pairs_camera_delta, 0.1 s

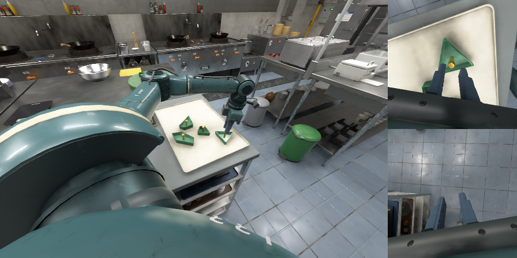R 479 185 222, 32 50 81, 64 51 -57, 25. L 150 -3 624, -13 74 67, -8 66 -75, 25. Base. Head 50 42. Camera 1305, 0 -74 -67

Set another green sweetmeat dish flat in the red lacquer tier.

R: position x=+0 y=+0 z=+0 | L: position x=-2 y=+15 z=+16 rotation rx=+0.1 ry=+0.0 rz=+0.0 | base forward=+0 left=+0 turn_left=+0.0
